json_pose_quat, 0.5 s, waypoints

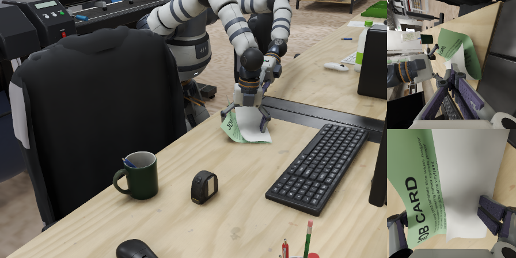R 451 -319 7, -8 -5 -100, 84 54 -9, 115. L 429 -193 76, 9 -89 -45, -6 45 -89, 0. Camera 982 -1302 594, -53 71 -46, 81 58 -4
{"right": {"position": [0.451, -0.319, 0.007], "rotation": [0.021, -0.479, -0.876, 0.039], "gripper": 0.115}, "left": {"position": [0.429, -0.193, 0.076], "rotation": [0.024, -0.048, 0.850, -0.523], "gripper": 0.000}}

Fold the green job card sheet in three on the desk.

{"right": {"position": [0.432, -0.347, 0.004], "rotation": [0.026, -0.480, -0.876, 0.048], "gripper": 0.113}, "left": {"position": [0.423, -0.258, 0.050], "rotation": [0.028, -0.046, 0.851, -0.523]}}
